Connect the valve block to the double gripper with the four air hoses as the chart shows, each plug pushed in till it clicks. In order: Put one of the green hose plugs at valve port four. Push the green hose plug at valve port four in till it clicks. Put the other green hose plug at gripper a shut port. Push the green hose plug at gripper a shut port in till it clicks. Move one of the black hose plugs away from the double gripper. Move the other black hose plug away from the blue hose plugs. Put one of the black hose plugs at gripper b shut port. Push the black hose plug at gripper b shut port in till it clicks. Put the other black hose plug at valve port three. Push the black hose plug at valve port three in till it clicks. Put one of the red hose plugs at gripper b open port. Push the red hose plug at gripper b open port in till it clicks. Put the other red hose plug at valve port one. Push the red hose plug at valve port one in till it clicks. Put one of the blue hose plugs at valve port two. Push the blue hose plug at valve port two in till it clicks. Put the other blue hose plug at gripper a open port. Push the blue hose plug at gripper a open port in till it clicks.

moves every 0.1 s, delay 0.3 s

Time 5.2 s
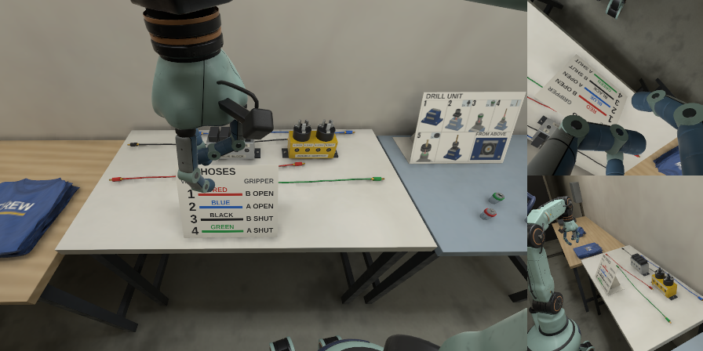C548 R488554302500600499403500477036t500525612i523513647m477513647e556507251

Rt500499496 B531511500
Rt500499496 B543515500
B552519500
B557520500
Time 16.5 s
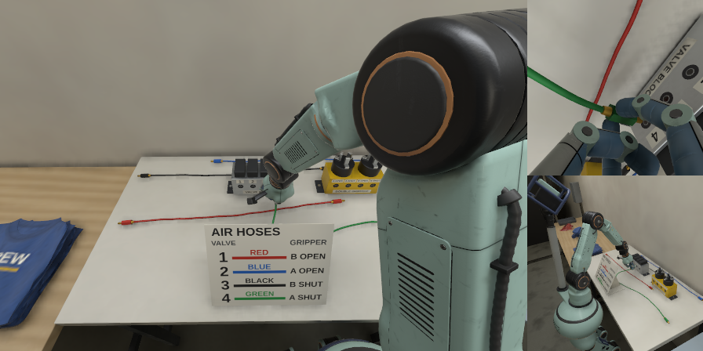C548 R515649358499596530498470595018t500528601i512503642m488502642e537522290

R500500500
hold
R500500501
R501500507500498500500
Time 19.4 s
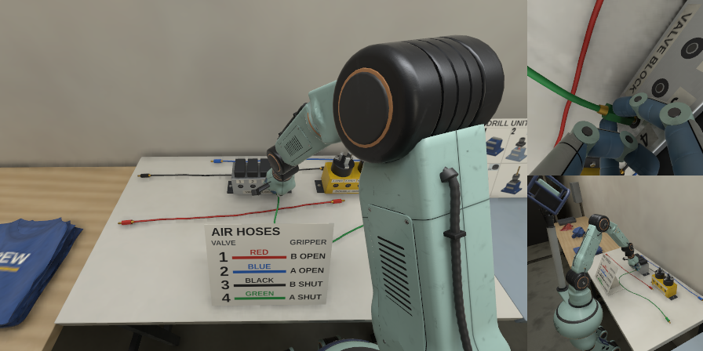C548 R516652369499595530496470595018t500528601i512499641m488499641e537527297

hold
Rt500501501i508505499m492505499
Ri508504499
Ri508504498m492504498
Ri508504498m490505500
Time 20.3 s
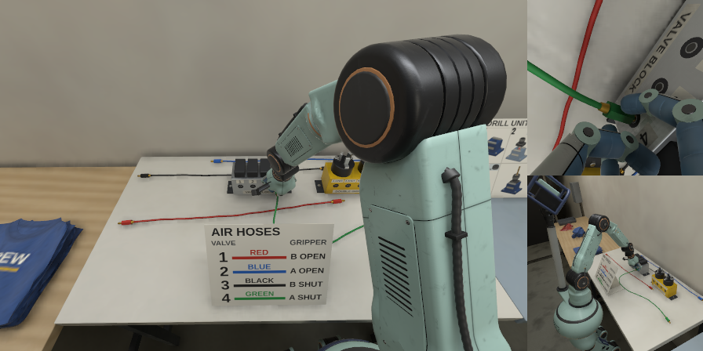C548 R516652368498595530496470595032t500529602i521505639m479505639e537527296

Ri499501503m501502503
Rt500500501i501502503
Rt500501502i500501502
hold
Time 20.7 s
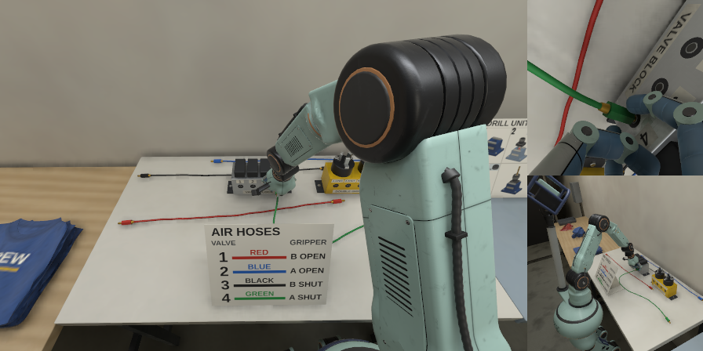C548 R516652368498595530496470595032t500528600i519510644m480510645e537527296

R500500499t500501500
R500501494502501500500t500500501m501500500
R499501489504501500500
R498501489504501500500
R498501492
R499502493502501500500
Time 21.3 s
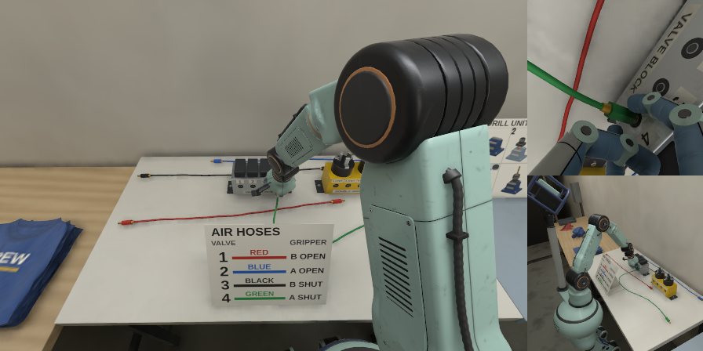C548 R516652367499595532497468595033t500529602i520511647m480511646e537525295

R499501494502501501500
R499501496502500501500
hold
hold
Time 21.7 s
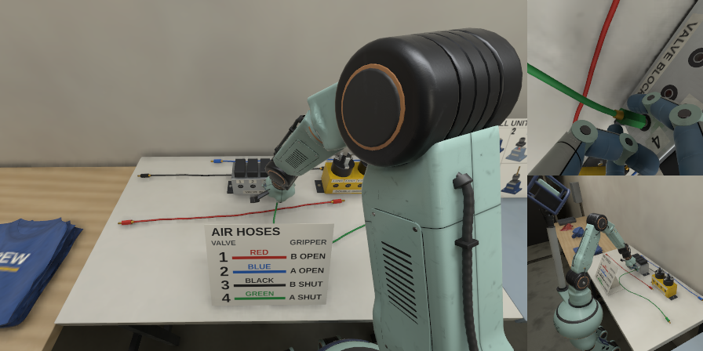C548 R516652363499593537498463593033t500528603i520511647m480511646e536524293

hold
Ri495497500m504497501
Ri491495496m509495496
Ri491495496m509495496
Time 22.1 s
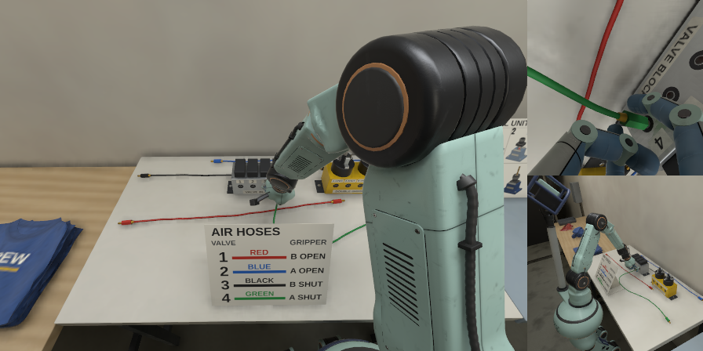C548 R516652363499593538498462593033t500529603i520511647m480511646e536524293

Ri491495496m509495496
Ri491495495m509495495
Ri491496495m509496495
Ri491496495m509497495
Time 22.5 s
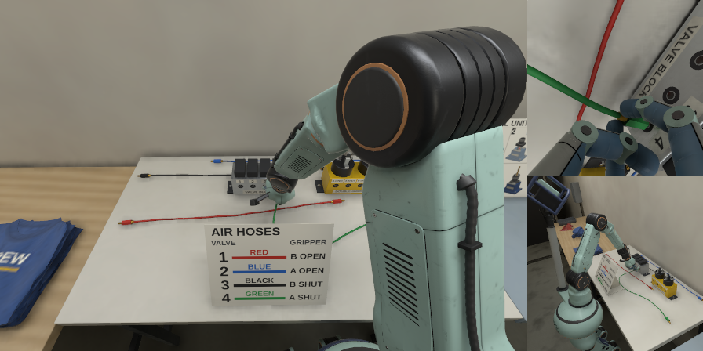C548 R516652363499593538498462593020t500528603i511506643m488506643e536524293

R501500499t500499498
Rt500499499i492497496
Rt500499499
Rt500500498
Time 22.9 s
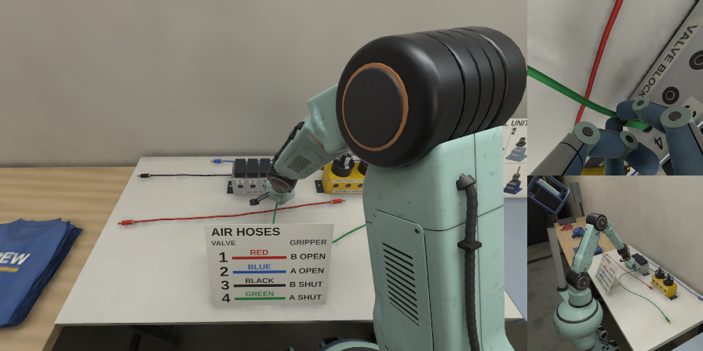C548 R516652363499593538498462593017t500528602i510505643m490505642e536524293

hold
hold
R500499502
R501499505
R501499507
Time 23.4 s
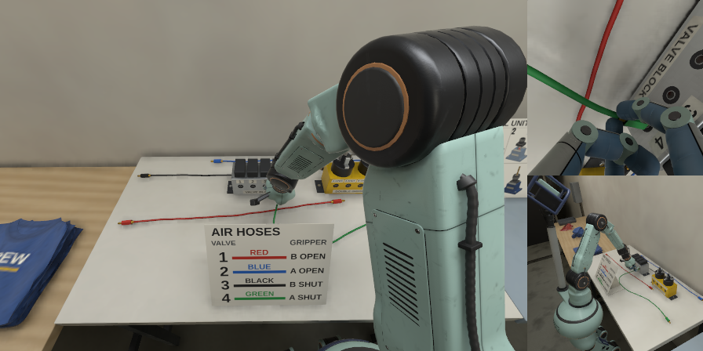C548 R516652363499593538498462593017t500528600i510505643m490505642e536524293

R501499508
R501498508t500499499
R501499509i493503498m507503498
R500500509t500499499i493505499m507505499
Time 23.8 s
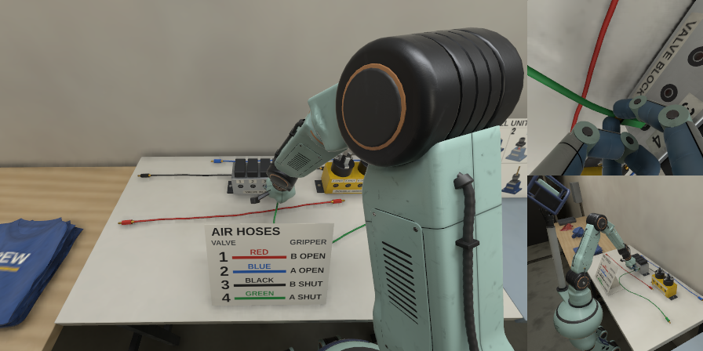C548 R516652365499593537498463593015t500528600i510500641m491499641e536525294

R499501509i494507499m506506499
R499500510i496507500m504507500
R499499510t500501501i497508501m503508501
R499498510
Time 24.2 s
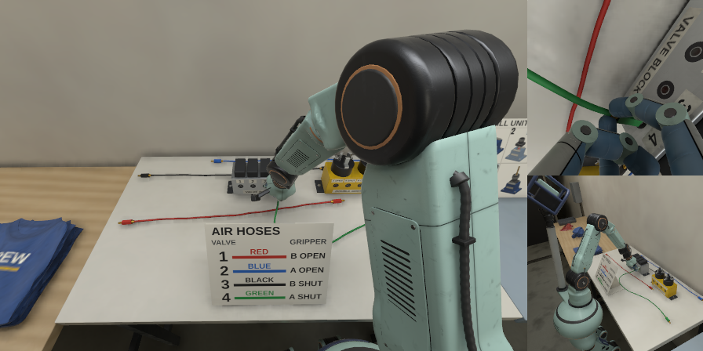C548 R516652367499593537498463593015t500527598i510496640m491496640e536525295

R500498510
R501500509
R501502507
hold
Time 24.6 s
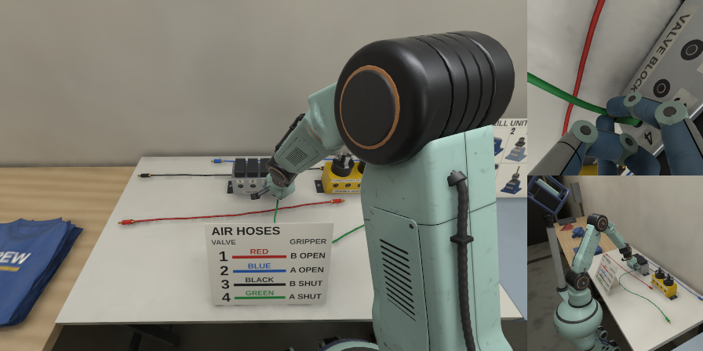C548 R516651368499593537498463593017t500527599i510495640m491495639e537525296

R499500506
R499501502
R499501498
R499501495
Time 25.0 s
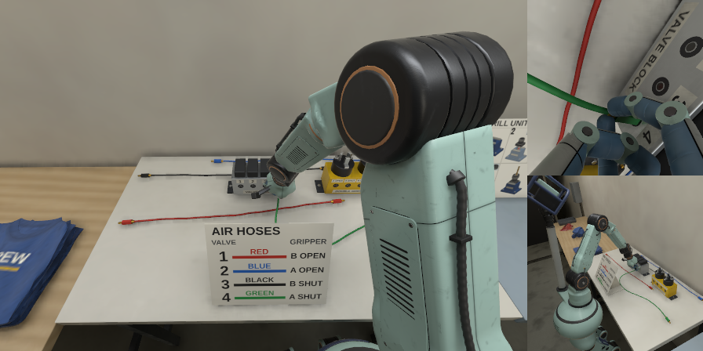C548 R516652368499593537498463593017t500528599i511495639m491495639e537526296

R499501494
R500501496t500500501m504503500
R500501497i497501499m505501499
Ri496500499m505501498
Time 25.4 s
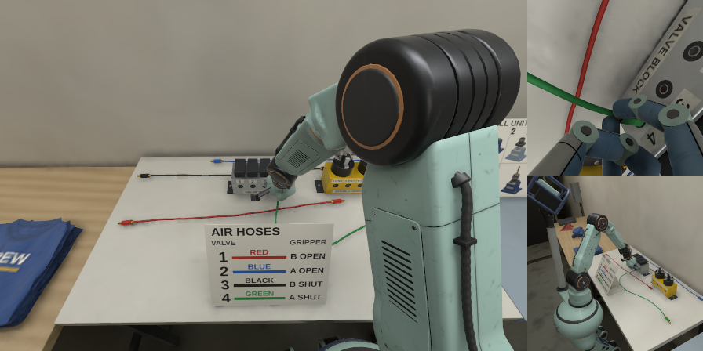C548 R516652366499593538498462593015t500528599i510502642m491502641e536525294

Rt500499498i496500498m504501498
Ri496501498m505501498
R500500500
Ri504502499m496502499
hold
Ri505501499m495502499
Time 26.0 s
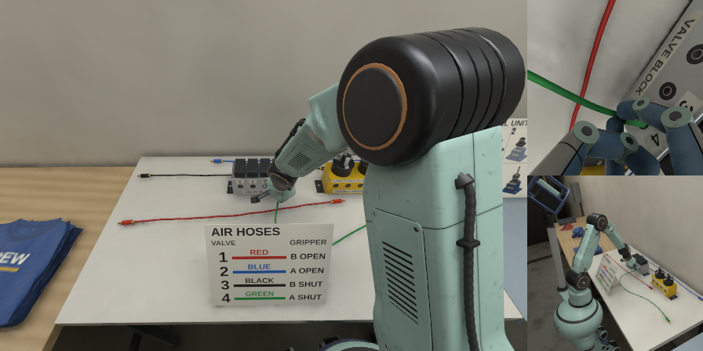C548 R516652365499593538498462593016t500527598i510506642m491505642e536524294

Rt500501501i504502499m496502499
Rt500501502i507505503m493504503
Rt500501502i508506504m491505504
Ri505504503m494504503
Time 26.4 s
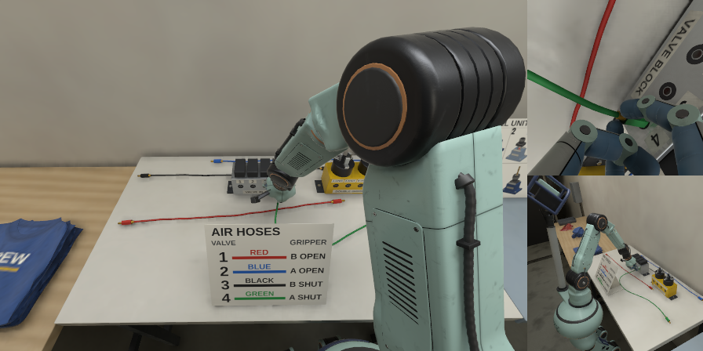C548 R516652365499593538498462593023t500527598i514507641m487507641e537524294

Rt500499498i504502502m496503502
Rt500499499i502501502m498502502
Rt500499498i502501502
hold
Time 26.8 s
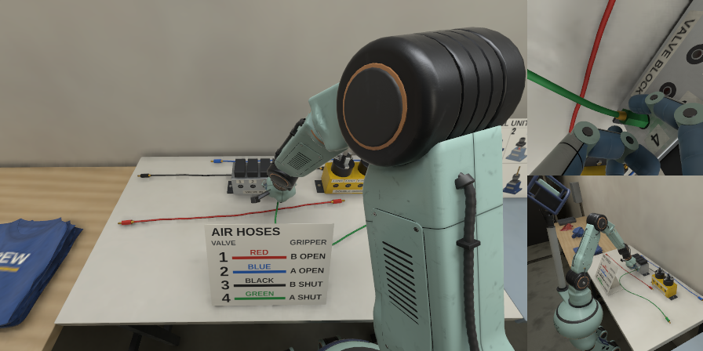C548 R516652365499593538498462593036t500527599i523513646m478513646e537525294

Rm499500501
Rt500500501
R500498500t500501504
R502491498
R506482497500501500500t500501503
R510470495500505500500
R513462494499510499500
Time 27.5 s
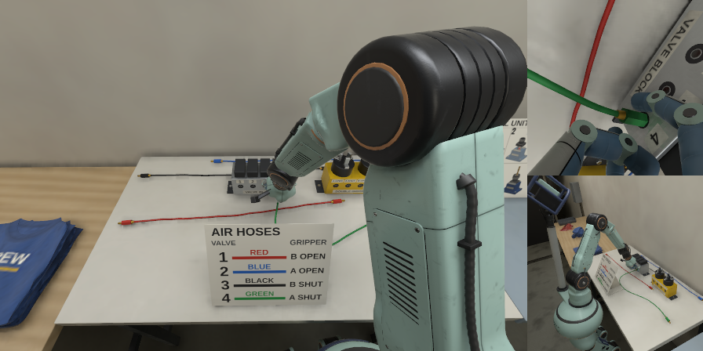C548 R516650364499593538498462593038t500528601i523513646m477513647e537524292

R520460492499514499500
R528462491499517500500
R539471491500519500500
R547486492499518500500
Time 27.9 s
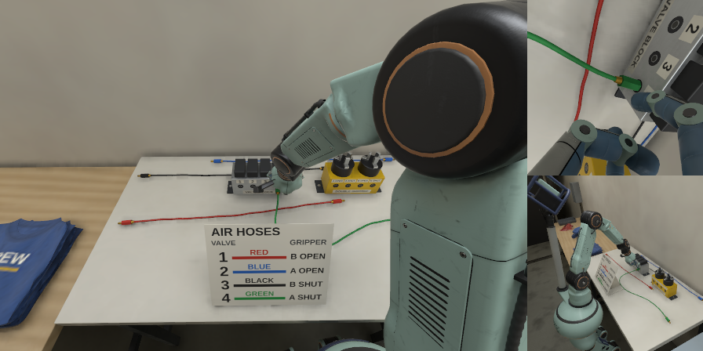C548 R523636362504593537510463592038t500528602i523513646m477513647e542516282

R551498493499518500500
R553505494499519499500
R553509494499518499500
R553510494500518499500
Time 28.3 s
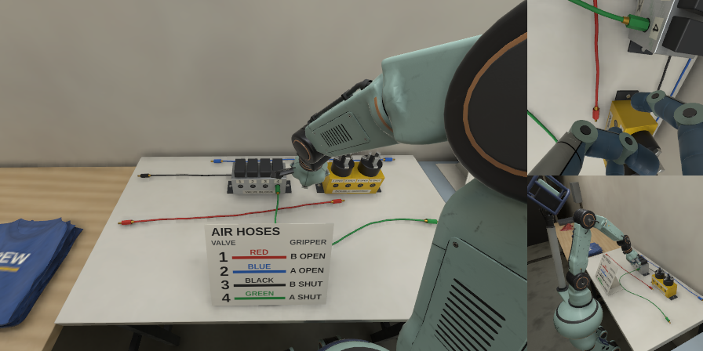C548 R542628358512593534535464586038t500528602i523513646m477513647e548512274

R552510494500518499500
R553510494499519500500
R553509494499519500500
R554507494500519499500
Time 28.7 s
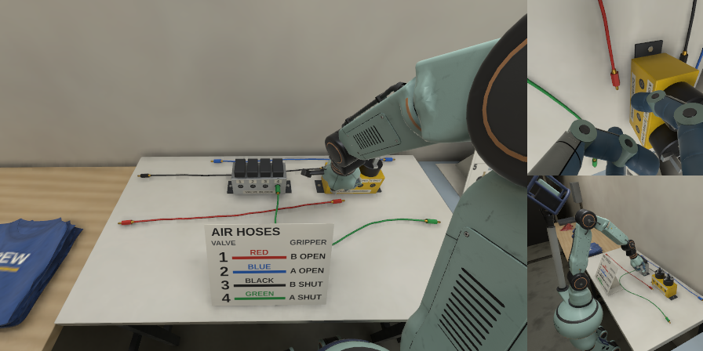C548 R565632355521593529557464574038t500528602i523513646m477513647e552513276

R553505493500518499500
R554504493500518499500
R554504494499518499500
R554504494499518499500
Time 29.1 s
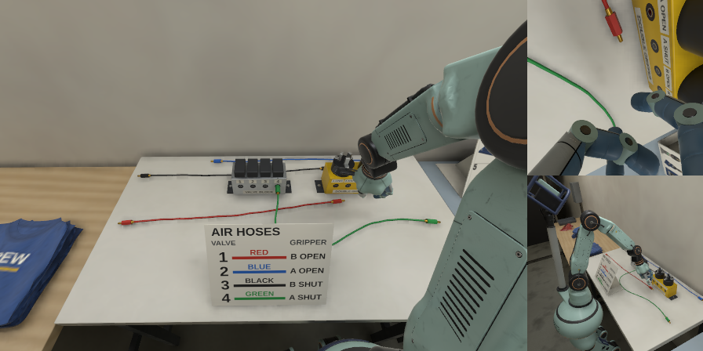C548 R587635353527594521575465556038t500528602i523513646m477513647e557515280

R554504494500518499500
R554504494500518500500
R553506495500518500500
R553510496500518499500
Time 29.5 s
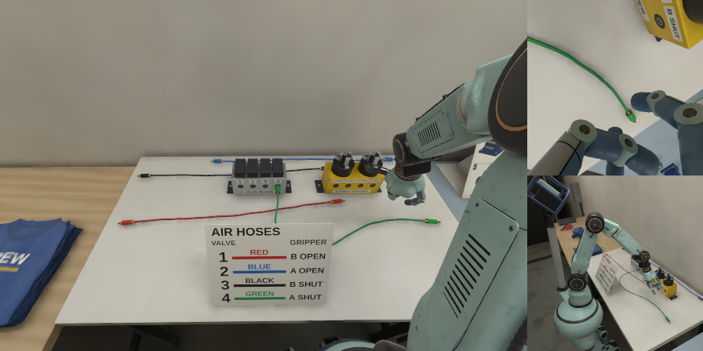C548 R611637350532594513587466534038t500528602i523513646m477513647e565518285

R549518498500518499500
R544524500500517499500
R535526502500514499500
R524524502500510500500
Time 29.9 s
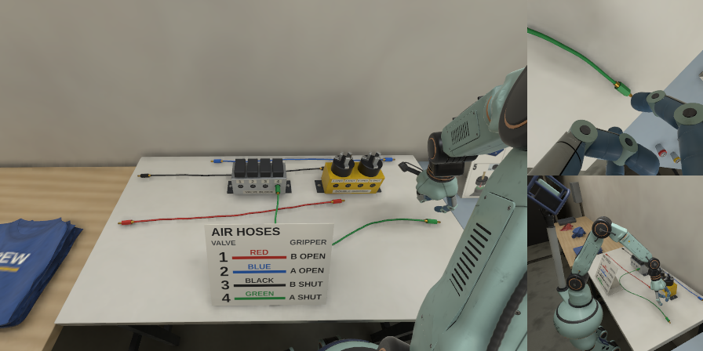C548 R633641348533594504594466509038t500528602i523513646m477513647e576524293

R516519502
R510513502500501499500
R505507501
R502503500
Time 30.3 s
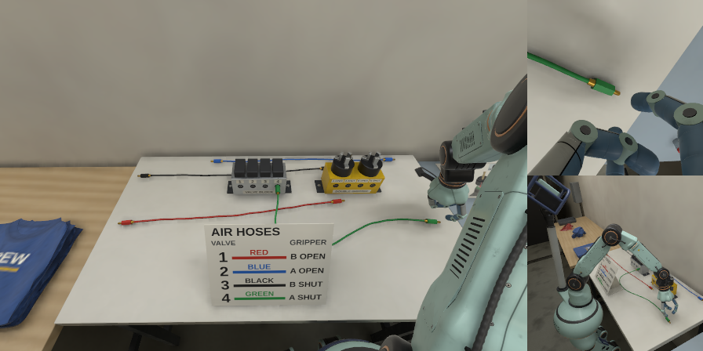C548 R645651349533594498594467495038t500528602i523513646m477513647e585533300

hold
hold
R493504499500501500500
R487509498500502500500
R485513498501503500500
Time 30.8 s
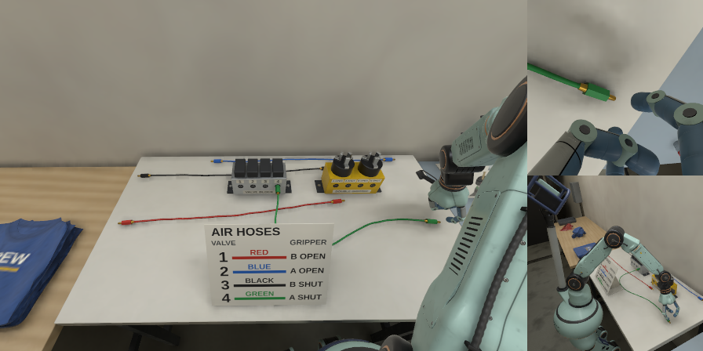C548 R646653349534594498594466495038t500528602i523513646m477513647e586535301

R487515499501503500500
R491515499500502500500
R497513500
R499510500500501500500
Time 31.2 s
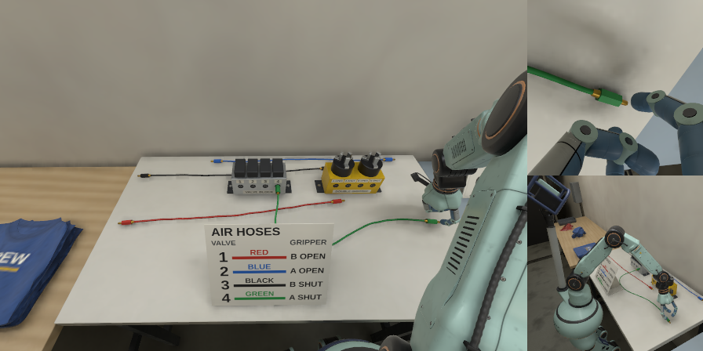C548 R642657348534594497594466491038t500528602i523513646m477513647e585536303

R500508500
hold
hold
R500500500
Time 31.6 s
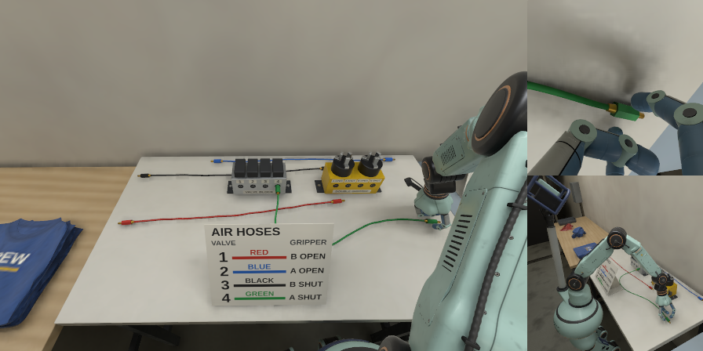C548 R640662348534594497593466490038t500528602i523513646m477513647e585538305

hold
Ri492495500m508495500
Ri486492496m514492496
Ri483490492m517490492
Ri483491491m517491491
